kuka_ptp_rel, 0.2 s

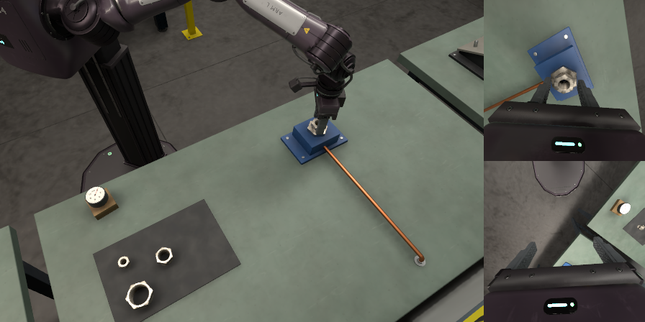R joints 147 8 -103 94 -84 56 172, 375 24 1197, 0 0 -100, 0 100 0, 110. L joints 54 124 -99 57 -65 37 138, -46 779 934, -1 0 -100, -95 -31 1, 51. Torso joints 699. Base. Camera 598 789 1642, -52 -20 -83, -35 94 0

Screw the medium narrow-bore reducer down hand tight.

L: PTP_REL {A1 -0.10, A2 -0.13, A3 0.00, A4 -0.20, A5 -0.07, A6 0.11, A7 0.00}
L: GRIP(13.3)
